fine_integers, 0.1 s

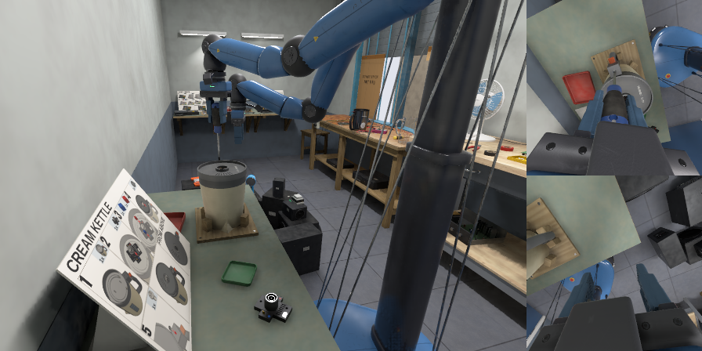R 454 -420 243, 0 0 -100, -14 -99 0, 65. L 532 -230 357, 0 0 -100, -92 39 0, 33. Base. Camera 480 739 507, -10 -93 -35, -99 11 1
45407,-41989,24349,-31300,2156,64,6539,53153,-23029,35741,-17305,26159,-16,3300,0,0,0

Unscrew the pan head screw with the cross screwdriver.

45453,-42010,24319,-31299,2156,75,6540,53181,-23045,35904,-17306,26162,-17,33,0,-1,2
